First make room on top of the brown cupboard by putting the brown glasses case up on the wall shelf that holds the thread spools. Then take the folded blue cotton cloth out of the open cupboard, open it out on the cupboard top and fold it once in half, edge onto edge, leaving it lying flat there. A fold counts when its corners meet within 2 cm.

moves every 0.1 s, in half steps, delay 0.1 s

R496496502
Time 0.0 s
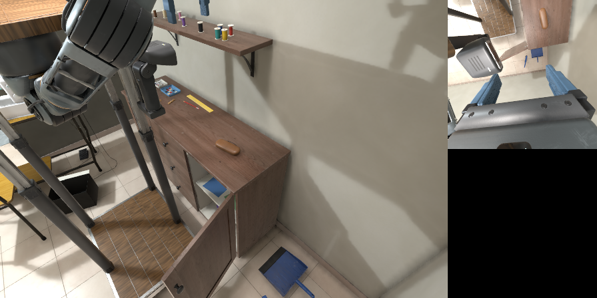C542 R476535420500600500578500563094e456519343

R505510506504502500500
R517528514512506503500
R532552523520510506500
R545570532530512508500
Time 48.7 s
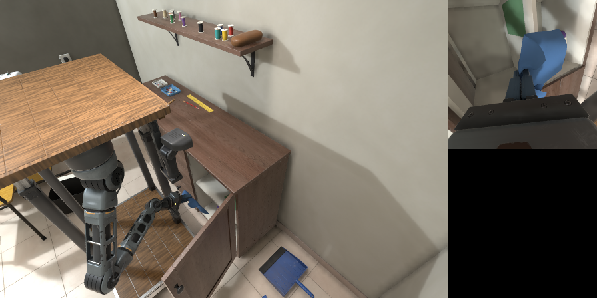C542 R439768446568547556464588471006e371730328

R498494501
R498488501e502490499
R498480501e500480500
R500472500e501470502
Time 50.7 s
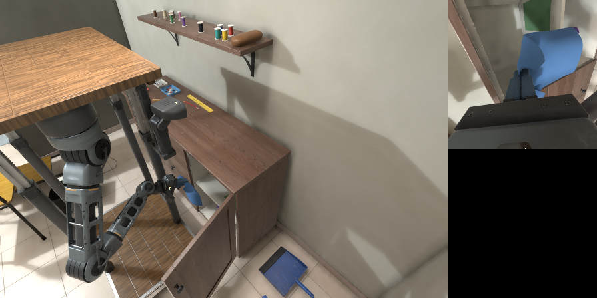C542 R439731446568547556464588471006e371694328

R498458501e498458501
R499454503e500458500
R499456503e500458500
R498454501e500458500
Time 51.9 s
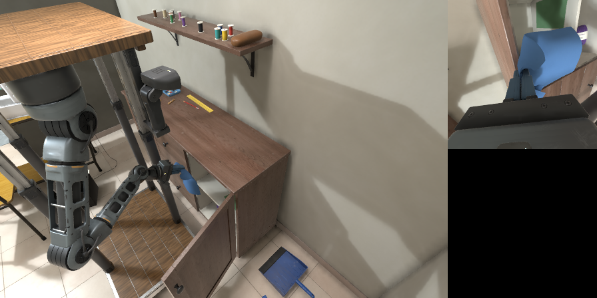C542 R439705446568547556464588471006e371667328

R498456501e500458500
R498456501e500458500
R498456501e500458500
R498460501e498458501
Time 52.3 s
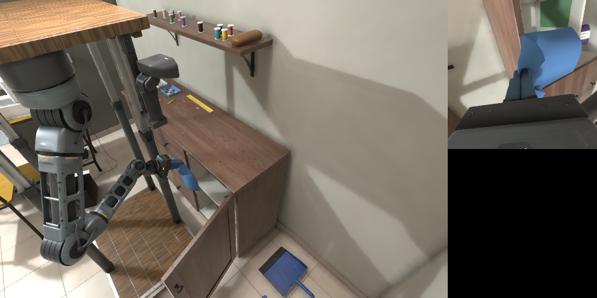C542 R439696446568547556464588471006e371659328

R498468501e498458501
R499476503e499468503
R499482503e499482503
hold
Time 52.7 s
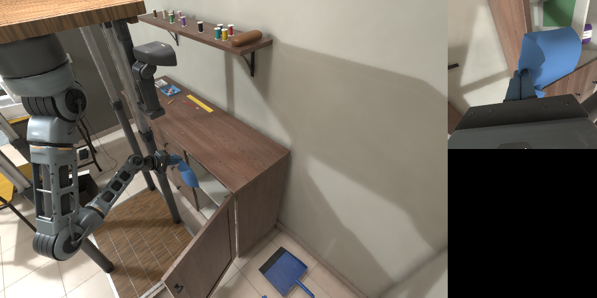C542 R439691447568547556464588471006e371652329

hold
hold
hold
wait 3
R504478498501508497500
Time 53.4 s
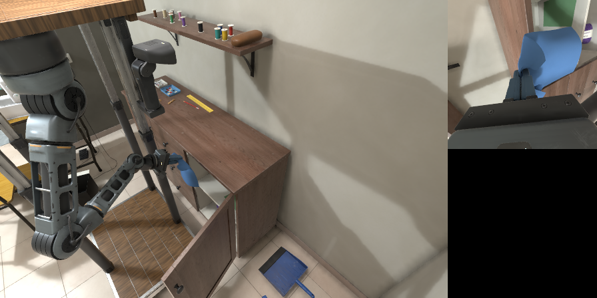C542 R439690447568547556464588471006e371652329

R511456495504518494500
R521436493506528493500
R529428491505534491500e471524542
R538426491504536489500e480530553
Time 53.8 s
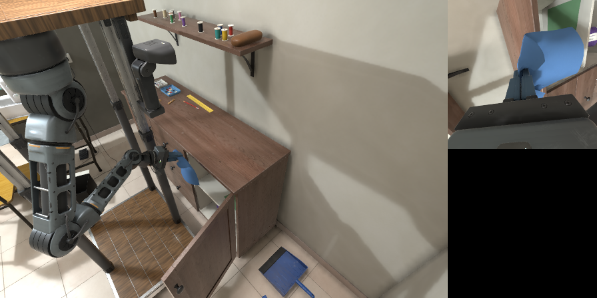C542 R442681445577543547463590478006e365655334

R542432490505538491500e487534563
R548438489503540492500e497538574
R552444489501540493500e507540583
R558450491500540496500e518538588
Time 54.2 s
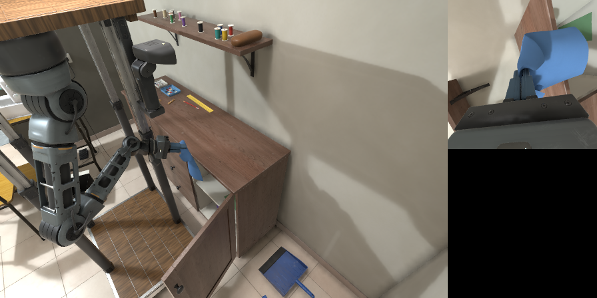C542 R451668443590537525465593490006e364662349

R561456490501540497500e527536593
R565460488501540497500
R568466489499540498500
R570470490500540500500
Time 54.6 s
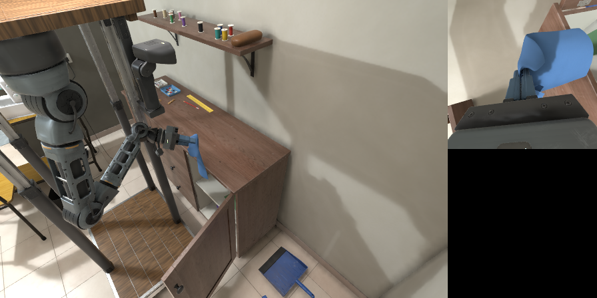C542 R465659440594535499465594501006e371669368

R572474489500540500500
R574480488501538502500
R575484490499538503500
R575488490499540503500
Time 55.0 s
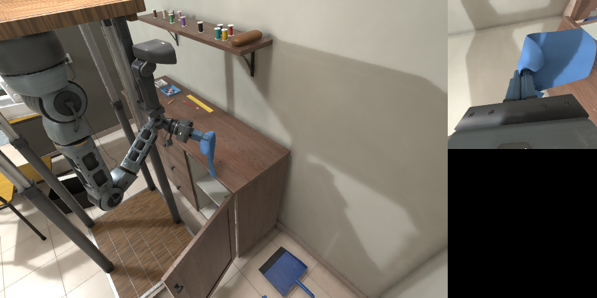C542 R481655437589536473466593511006e383672389

R576490489502540504500
R576496489504538505500
R576498489504538505500
R574504488502538505500
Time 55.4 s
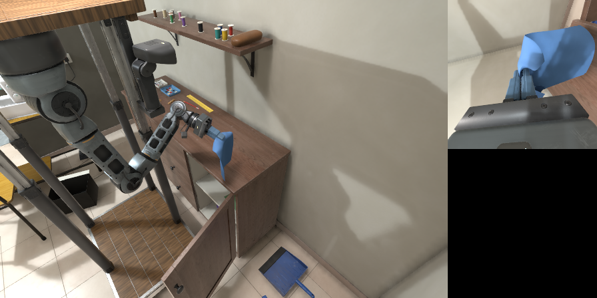C542 R497654435577538449468592521006e398669407

R571506487502538505500
R565508488504534505500e564466563
R554508488506528504500
R534508493503520503500
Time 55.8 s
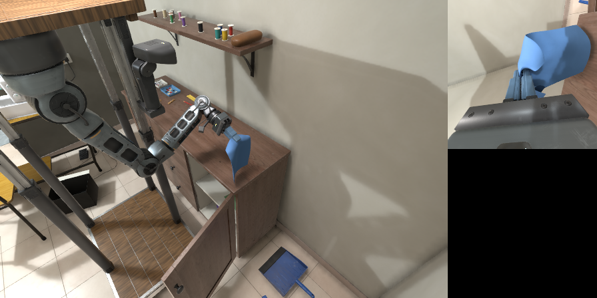C542 R512656432560542432472591532006e413662420

R521504493503514501500
R508500498
hold
R496498500500500500500
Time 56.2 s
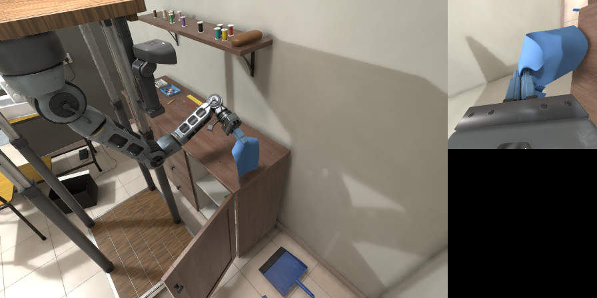C542 R517658431553544428474590535006e416659422

hold
hold
R498496501
hold
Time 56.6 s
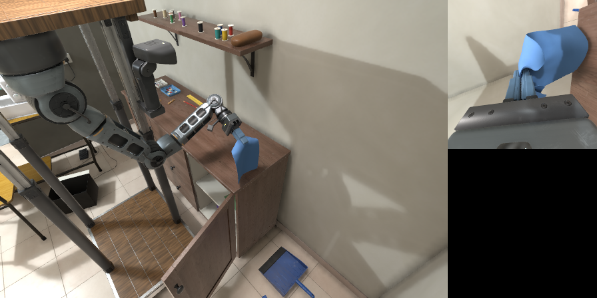C542 R516658431553544428474590535006e416659422

hold
hold
hold
hold
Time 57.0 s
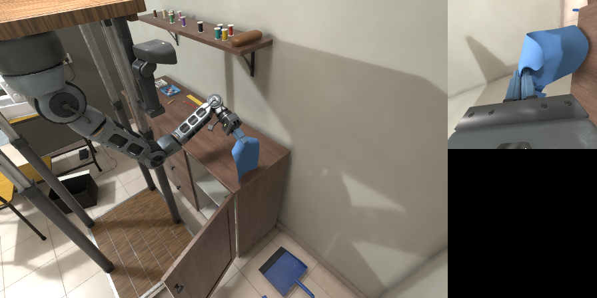C542 R517658431553544428474590535006e416659422

hold
hold
hold
hold
hold
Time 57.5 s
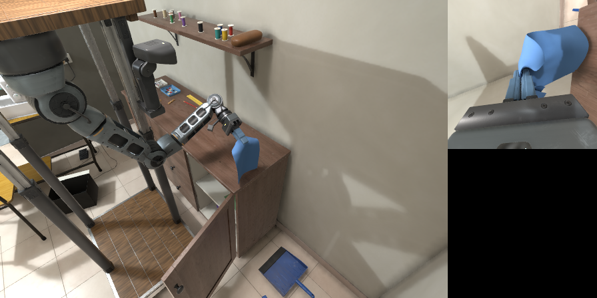C542 R517658431553544428474590535006e416659422

hold
hold
hold
hold
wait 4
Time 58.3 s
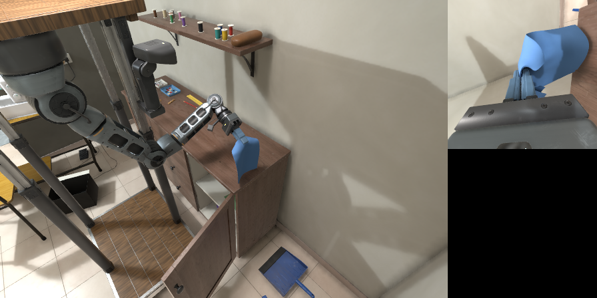C542 R517658431553544428474590535006e416659422

hold
hold
hold
hold
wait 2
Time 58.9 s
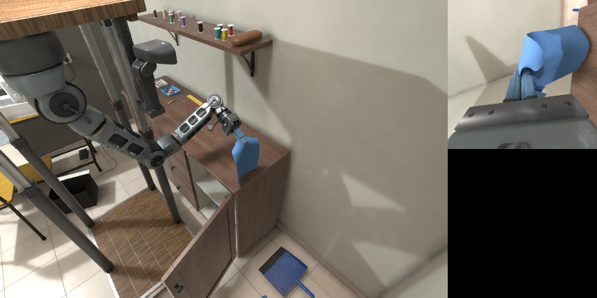C542 R517658431553544428474590535006e416659422

hold
hold
hold
hold
hold
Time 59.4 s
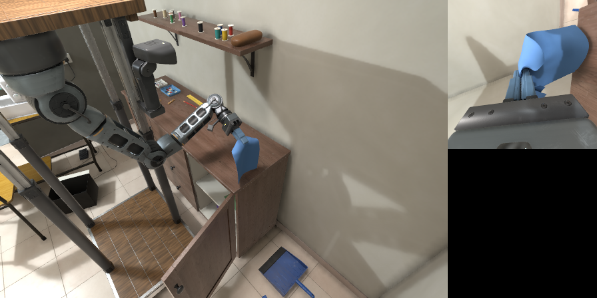C542 R517658431553544428474590535006e416659422

hold
hold
hold
hold
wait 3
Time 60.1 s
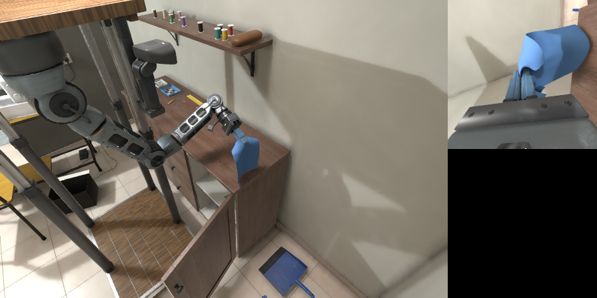C542 R517658431553544428474590535006e416659422

hold
hold
hold
hold
hold
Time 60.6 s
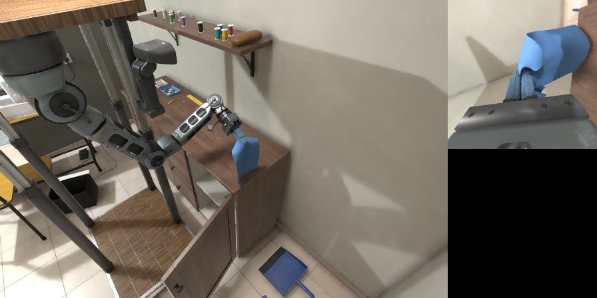C542 R517658431553544428474590535006e416659422

hold
hold
hold
hold
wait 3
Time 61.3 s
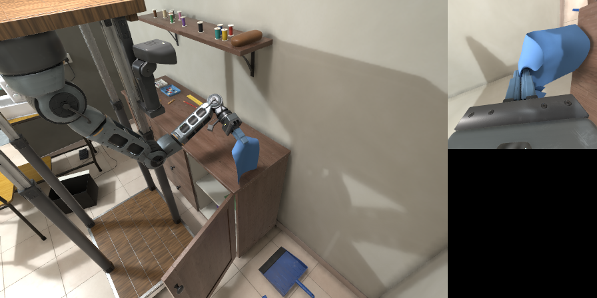C542 R517658431553544428474590535006e416659422

hold
hold
R492512506
R486528513
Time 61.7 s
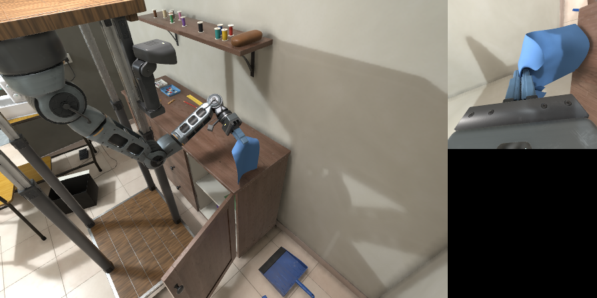C542 R517658431553544428474590535006e416659422

R480544523503498501500
R474552530505496502500
R467556535506498504500
R465556538506498504500
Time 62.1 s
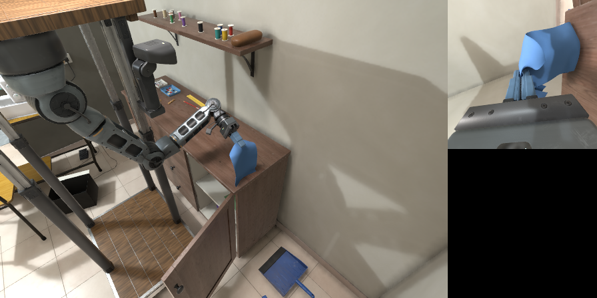C542 R512668436554546429472589537006e413661421

R464554541507498506500
R463552543508498507500
R461548544508498507500
R459548545510498507500
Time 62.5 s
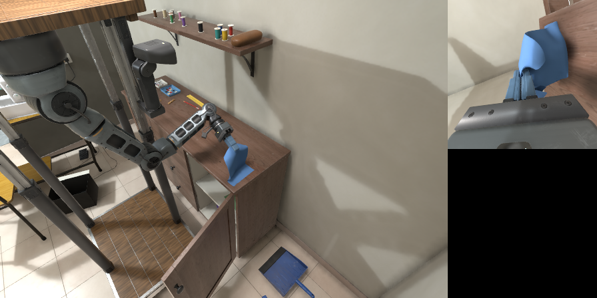C542 R505680445552552432468586541006e410661422

R459546545510500507500
R460546547510500508500e486498517
R459544550510498508500
R457542550510498508500
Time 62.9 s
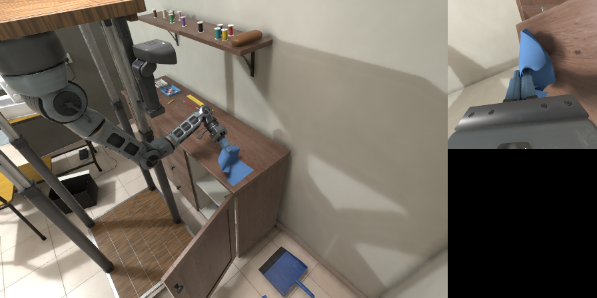C542 R497691454550559436464581546006e407661425

R458542548510498508500
R458542548512498508500
R461540544510498508500
R466536540510498507500
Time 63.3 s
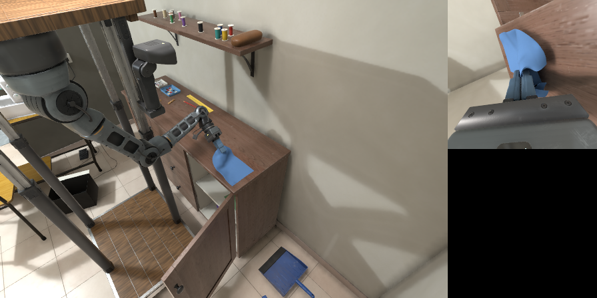C542 R489700464547566442459575551006e406661428

R474530530507500506500
R482522519
R492510510
hold
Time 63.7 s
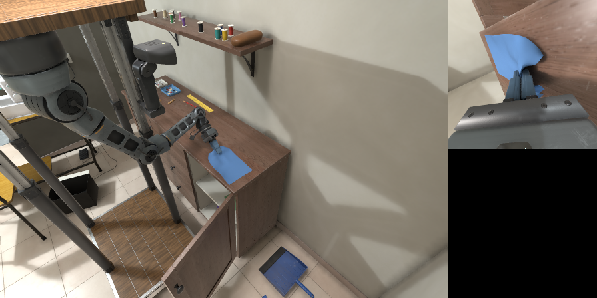C542 R484707470545569444456572554006e405660430

hold
hold
hold
hold
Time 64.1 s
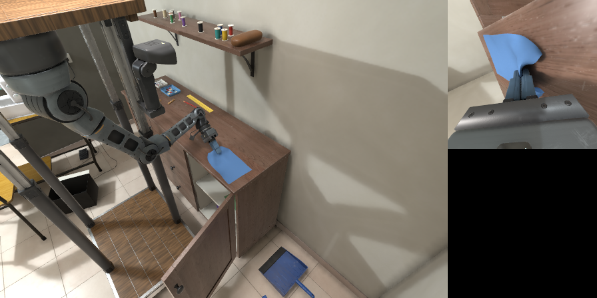C542 R484707470545570444456572554006e405660430

hold
hold
hold
hold
hold
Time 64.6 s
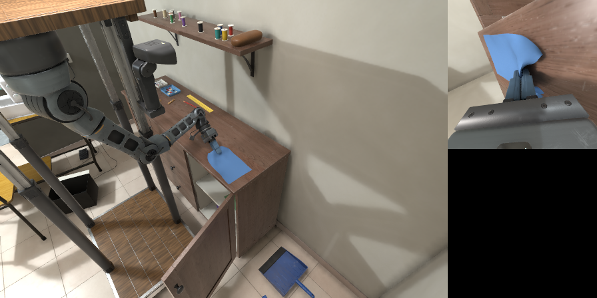C542 R485707470545570444456572554006e405660430

hold
hold
hold
hold
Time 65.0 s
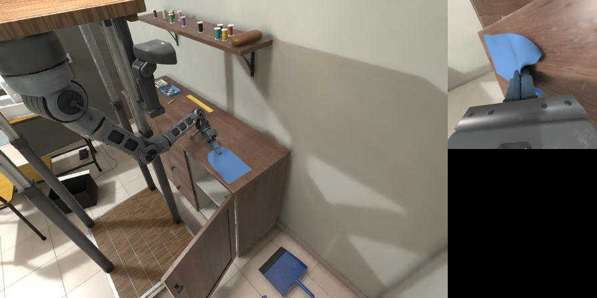C542 R485707470545570444456572554006e405660430

hold
hold
hold
hold
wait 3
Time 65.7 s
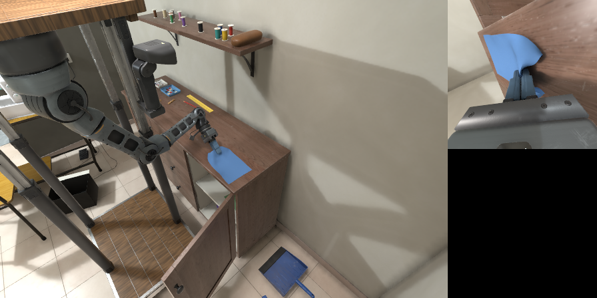C542 R485707470545570444456572554006e405660430

hold
hold
hold
hold
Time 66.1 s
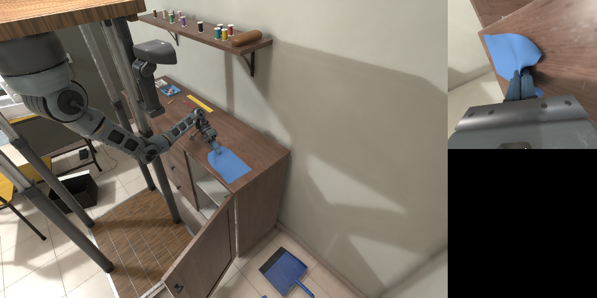C542 R485707470545570444456572554006e405660430

hold
hold
hold
hold
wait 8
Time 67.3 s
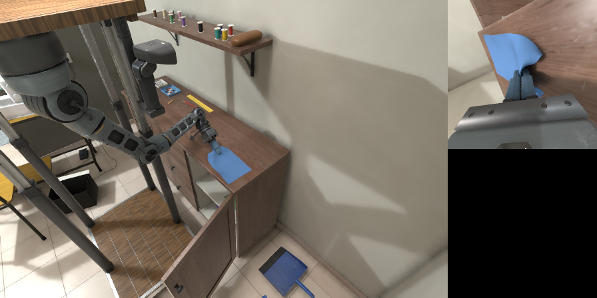C542 R485707470545570444456572554006e405660430

hold
hold
hold
hold
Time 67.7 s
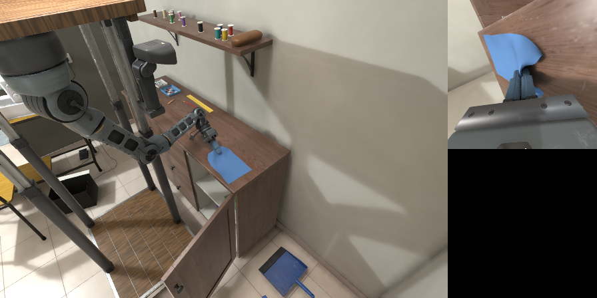C542 R485707470545570444456572554006e405660430

hold
hold
hold
hold
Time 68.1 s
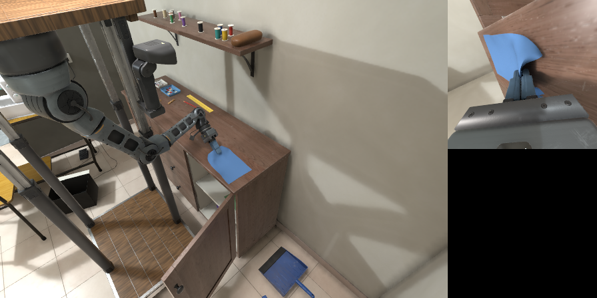C542 R485707470545570444456572554006e405660430

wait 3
R496498500500500500510
R496498500500500500508
R498496501
hold
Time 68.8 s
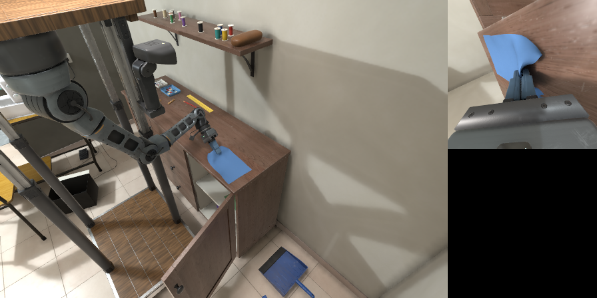C542 R484707470545570444456572554007e405660430

hold
hold
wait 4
R484494514503500501500
R471492529506498504500
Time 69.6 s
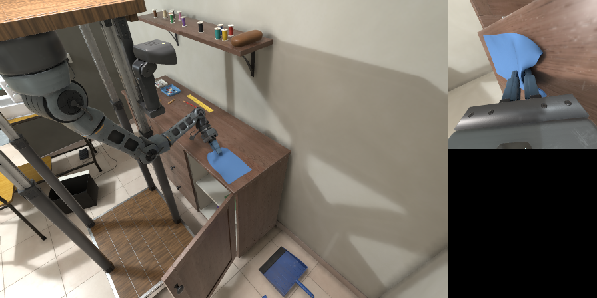C542 R484707470545570444456572554014e405660430

R466484537510498508500
R468476536514500511500
R471462533517502514500
R477454526517498514500
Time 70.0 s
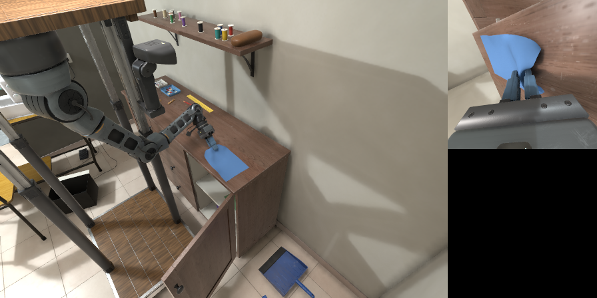C542 R478703478541577451451564559014e404659432

R490456516515490513500e490502498
R500466504511480510500
R511472495510472508500
R517474490511468510500
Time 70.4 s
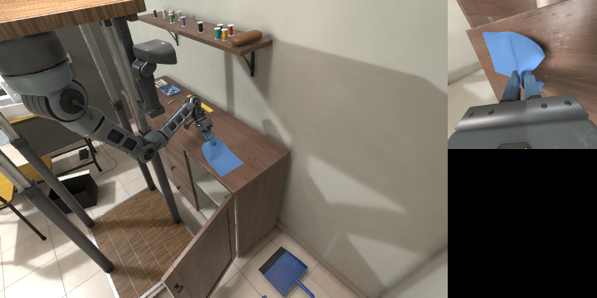C542 R477696480538585463440553560014e402661429

R523476487512466512500
R524480485511464515527
R526484484511464515500
R525488482510464513500
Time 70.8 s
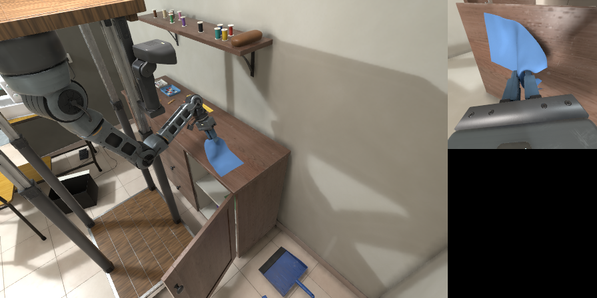C542 R482691478537591480422542546014e404663423

R525490482508464514500
R525490482507466515500
R525492482507466516500
R523494483507464516500
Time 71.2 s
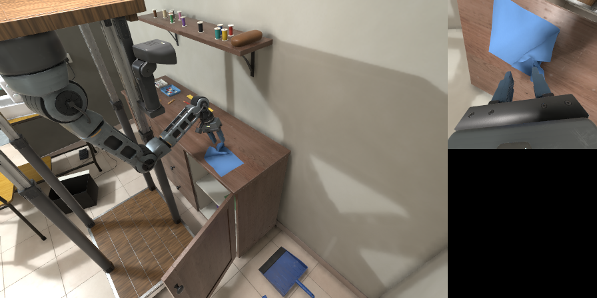C542 R487690474530595494409531527041e407663420

R524496480505464515500
R522498481502464514500
R522500481502464514500
R521502479502464514500
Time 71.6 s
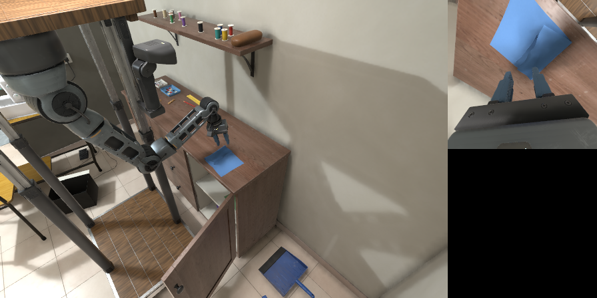C542 R493690470520598504402519503041e412662419

R521504479502464514500e527488505
R519504480500462513500
R518508483499462512500
R518510481499462512500
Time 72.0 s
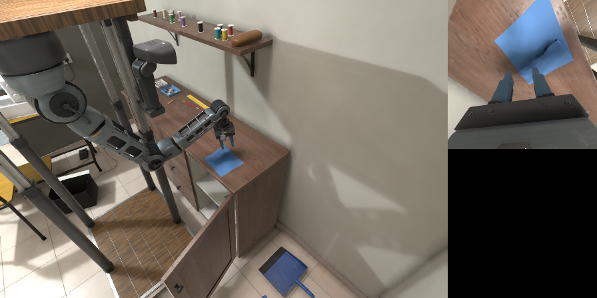C542 R498692466508599508403509476041e418659420

R516514482498462510500
R513518485497462508500
R510520489497466508500
R507520490498470505500
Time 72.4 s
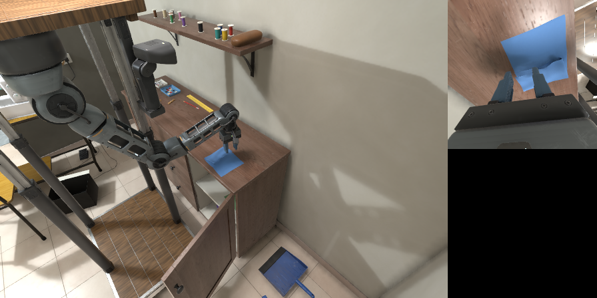C542 R501696462498600507413502450041e424657419

R502518495499476503500
R499514498500482500500
R498506501500490500500
R497500499
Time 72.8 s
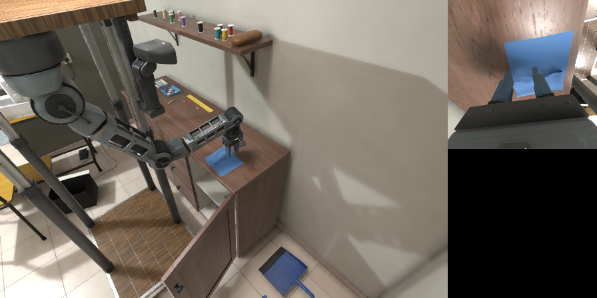C542 R502700461495600506422500437041e425657419

hold
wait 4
R496496502
hold
hold
